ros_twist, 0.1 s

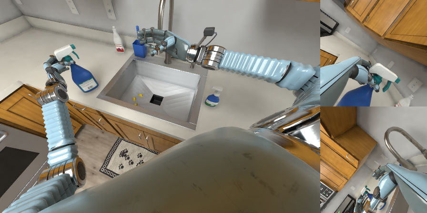R 485 -160 1252, 0 100 0, 100 0 0, 108, tips 16 22 126, 25 155 128, 7 155 128, -11 156 123, -28 154 104. L 721 182 1124, 60 -78 -21, -80 -60 -5, 26, tips 16 -68 127, 25 -111 128, 7 -109 128, -11 -108 122, -28 -106 106. Camera 81 -29 1482, 48 -22 -85, -42 -91 0

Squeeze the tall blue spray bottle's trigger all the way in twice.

right_twist: {linear: {x: 0.000, y: 0.000, z: 0.000}, angular: {x: 0.00, y: 0.00, z: 0.00}}
right_gripper: {position: 0.108}
right_thumb: {thumb_x: 0.000, thumb_y: 0.000, thumb_z: 0.000}
right_index: {index_x: 0.000, index_y: 0.000, index_z: 0.000}
right_middle: {middle_x: 0.000, middle_y: 0.000, middle_z: 0.000}
right_ring: {ring_x: 0.000, ring_y: 0.000, ring_z: 0.000}
right_little: {little_x: 0.000, little_y: 0.000, little_z: 0.000}
left_twist: {linear: {x: -0.007, y: -0.010, z: 0.031}, angular: {x: 0.00, y: 0.00, z: 0.00}}
left_gripper: {position: 0.011}
left_thumb: {thumb_x: 0.000, thumb_y: 0.000, thumb_z: 0.000}
left_index: {index_x: 0.000, index_y: 0.000, index_z: 0.000}
left_middle: {middle_x: 0.000, middle_y: 0.000, middle_z: 0.000}
left_ring: {ring_x: 0.000, ring_y: 0.000, ring_z: 0.000}
left_little: {little_x: 0.000, little_y: 0.000, little_z: 0.000}
